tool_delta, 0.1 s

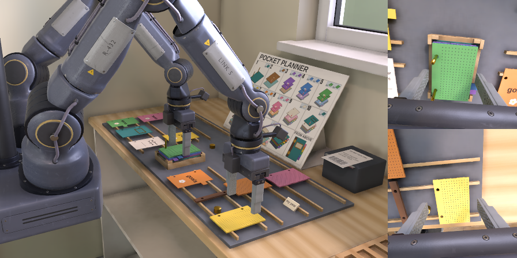R 114 483 853, 0 100 0, 48 0 -87, 83. L -41 497 1184, -1 100 0, 49 0 -87, 79. Base. Camera 552, 0 35 94, 100 -1 0

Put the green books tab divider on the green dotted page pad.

R500500500500500500500 L500500497500500500505 B500500500
